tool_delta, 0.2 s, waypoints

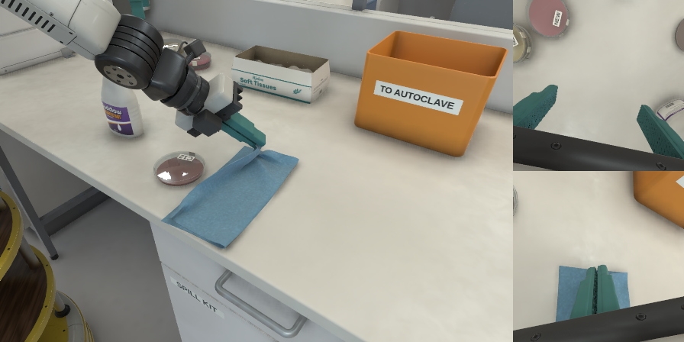R -2 347 549, 65 71 27, 76 -61 -23, 2. L -265 188 865, 0 100 0, 17 0 -99, 110. Camera 1286, 0 61 79, 100 1 0

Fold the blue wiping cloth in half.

R505494500500500500498 L500500500500500500500
